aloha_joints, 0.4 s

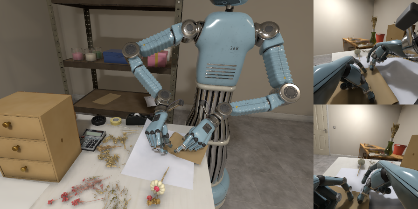R joints 29 69 -72 111 155 46 -37, 489 -241 31, 21 45 -87, 94 -35 5, 21, tips 17 46 128, 23 99 126, 7 69 82, -9 63 72, -20 61 62. L joints 38 24 -76 94 -12 -34 109, 417 -176 14, -21 -61 -76, -95 33 0, 48, tips 16 -39 127, 17 -138 127, 7 -69 81, -9 -62 72, -21 -61 62. Torso joints 411. Camera 1050 -206 493, -90 -12 -42, -15 99 3
[0.660, 0.410, -1.329, 1.644, -0.208, -0.588, 1.899, 0.44, 0.016, -0.039, 0.127, 0.017, -0.138, 0.127, 0.007, -0.069, 0.081, -0.009, -0.062, 0.072, -0.021, -0.061, 0.062, 0.498, 1.208, -1.254, 1.939, 2.713, 0.796, -0.650, 0.20, 0.017, 0.046, 0.128, 0.023, 0.099, 0.126, 0.007, 0.069, 0.082, -0.009, 0.063, 0.072, -0.020, 0.061, 0.062, 0.411]

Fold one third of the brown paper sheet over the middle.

[0.659, 0.405, -1.332, 1.635, -0.207, -0.587, 1.898, 0.44, 0.016, -0.040, 0.127, 0.016, -0.138, 0.127, 0.007, -0.069, 0.081, -0.009, -0.063, 0.072, -0.020, -0.061, 0.062, 0.496, 1.270, -1.286, 2.093, 2.767, 0.894, -0.732, 0.44, 0.016, 0.040, 0.128, 0.016, 0.138, 0.128, 0.007, 0.069, 0.081, -0.010, 0.063, 0.072, -0.020, 0.061, 0.063, 0.411]
